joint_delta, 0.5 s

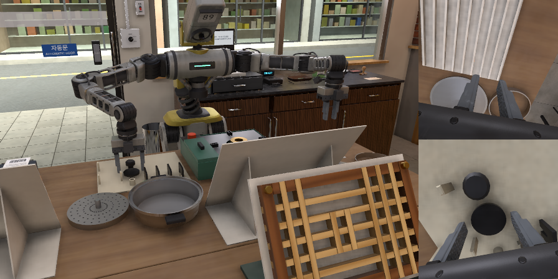R joints 67 70 -79 100 -99 81 -144, 418 -369 26, 0 0 -100, 10 100 0, 72. L joints 85 64 -75 82 86 -99 17, 474 416 154, 1 0 -100, 1 100 0, 30. Torso joints 377. Base. Camera 1559 -443 564, -89 29 -36, 31 95 -1

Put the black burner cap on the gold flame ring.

R490496496494494487500500 B500500500
